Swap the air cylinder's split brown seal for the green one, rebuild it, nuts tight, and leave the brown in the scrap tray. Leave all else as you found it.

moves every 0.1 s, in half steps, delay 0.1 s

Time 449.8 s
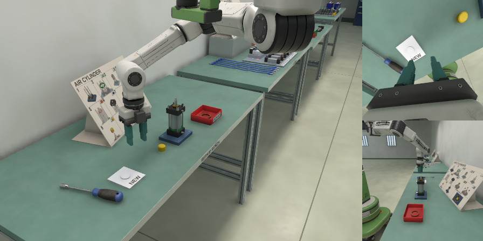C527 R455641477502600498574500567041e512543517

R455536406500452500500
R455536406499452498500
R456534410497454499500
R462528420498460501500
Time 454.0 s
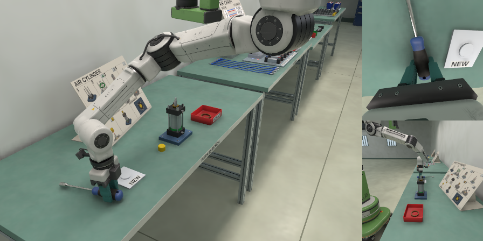C527 R441666446507599508530490595032e484560490

R517406523483522493500
R532412547476536488500
R545430567474546485500
R550440580471552484500
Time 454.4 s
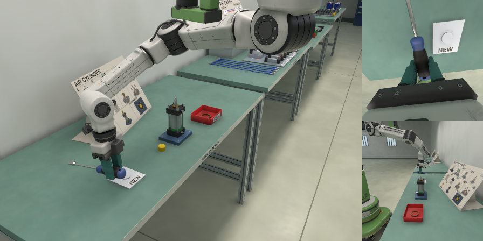C527 R445650453513599494547499589032e491554501

R551442582469554485500
R545438580468554490500
R541434578468552495500
R536426576468550499500
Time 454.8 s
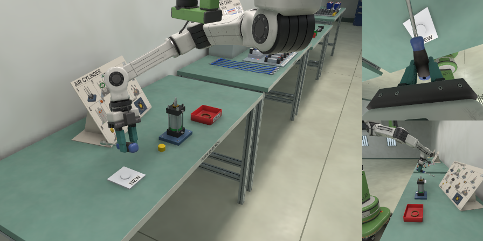C527 R455637470514593467577511563032e515553517

R532422573467548502500e626510532
R530420573466546504500
R530420573465544507500
R531420574466544509500
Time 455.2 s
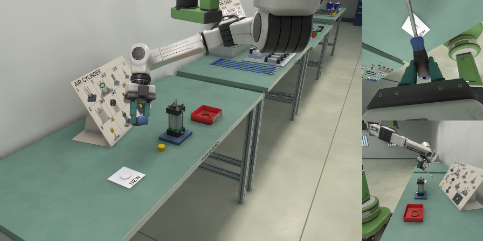C527 R461621485497582443593524529032e541554524

R533420575467542511500
R536422576467540511500
R538422575466538513500
R542424575466536513500
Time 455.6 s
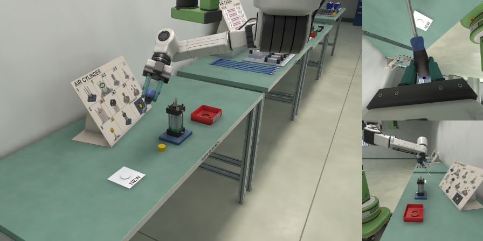C527 R469602503468563429593535489032e568557523

R549428576469534514500
R554430576469534514500
R559432573469532514500
R564436573470532516500
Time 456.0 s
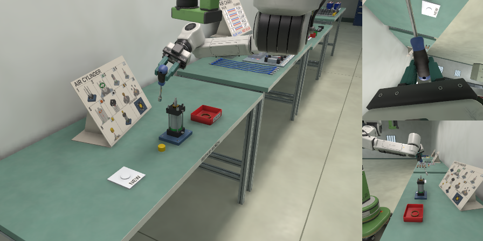C527 R479589517448545427585537462032e580560519

R570440572470530516500
R575452569466530518500
R577468563463528520500
R563500550459524517500
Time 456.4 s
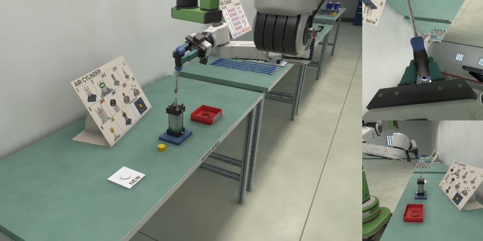C527 R494578532428521434569535436032e593565512

R545526533462520514500
R522538516474512507500
R507534505488504502500
R500520500496500500500
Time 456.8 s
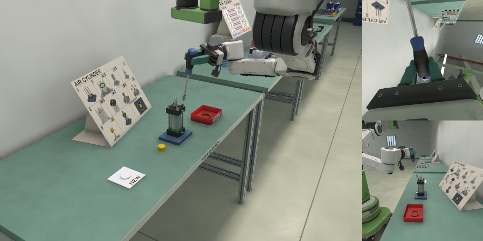C527 R502584539420500441558523422032e596577505

R499508498
hold
hold
hold
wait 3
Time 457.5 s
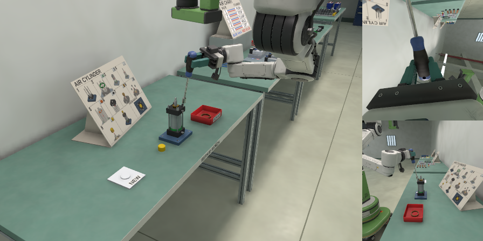C527 R502585538420500441558522422032e596577505

hold
R500504500
R498508501
R498510501
R500506500
R499504503
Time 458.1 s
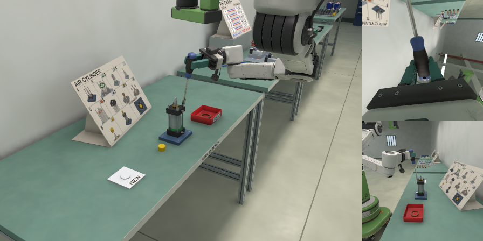C527 R502586539420499440558523422032e595578505

R496502505
R494500506
R493500508
R489500513499504498500
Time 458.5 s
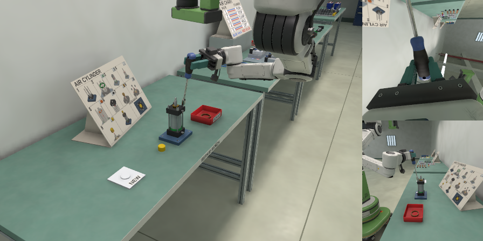C527 R501587539420499440558522422032e594578505

R484500517494506494500
R480500522491510491500
R479500525491512491500
R481502524491516491500
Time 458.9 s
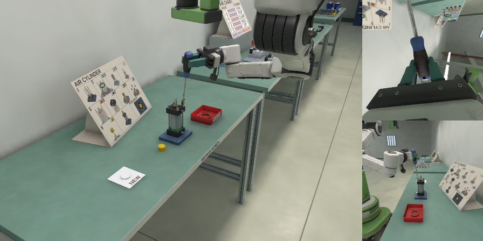C527 R499586542418499443557514419032e593577507

R483504523492518493500
R485506519493522495500
R490508515495524496500
R492510511496526497500
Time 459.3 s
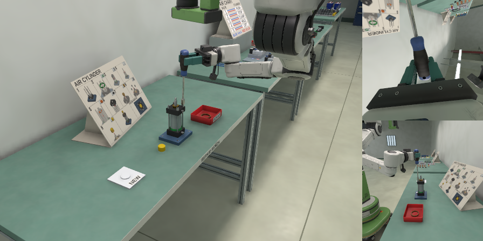C527 R495586547412500452547504412032e594577506

R496510509498524496500
R496510505499516498500
hold
R498510501
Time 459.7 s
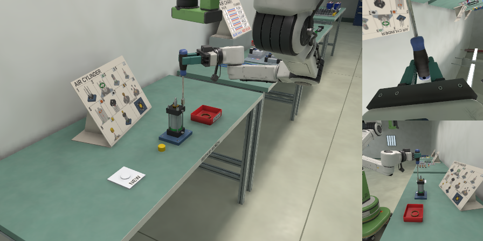C527 R494586548406500467533500406032e599580501

hold
hold
R498510496503484496500
R500510496503468496500
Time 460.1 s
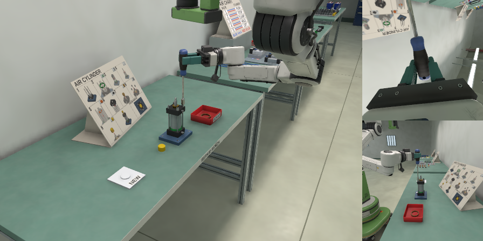C527 R494586548406499466534500406032e599580501

R500510496501458497500
R500510496502458499500
R499510494504458498500
R500510496504462498500
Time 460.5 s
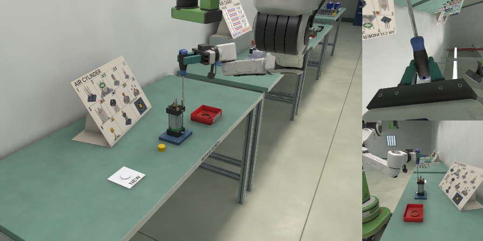C527 R495586548419499441559500419032e587574511

R501510497504474498500
hold
hold
hold
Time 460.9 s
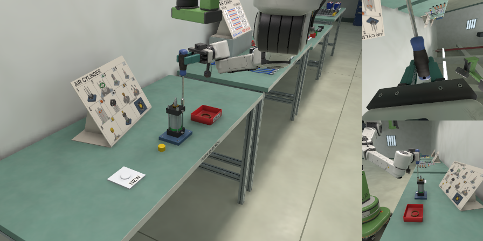C527 R495586547429499429571500429032e576570517

hold
R498510501504516498500
R496510502504534498500
R497510504502542499500
R497510504501542497500
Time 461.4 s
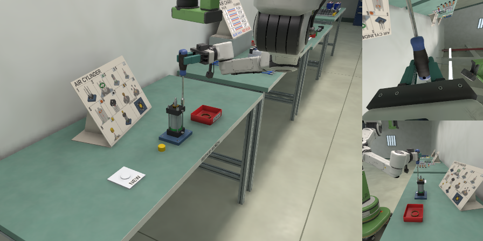C527 R494586548418500443557501418032e587574511

R497510504501542497500
R499510503501542497500
R499510503501542497500
R499510503501542497500
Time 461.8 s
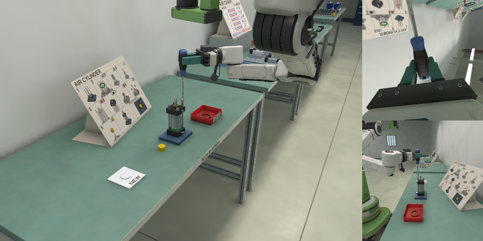C527 R494586548405500470530501405032e600581499

R498510505499542498500
R500510504499540498500
R499508503499526498500
hold
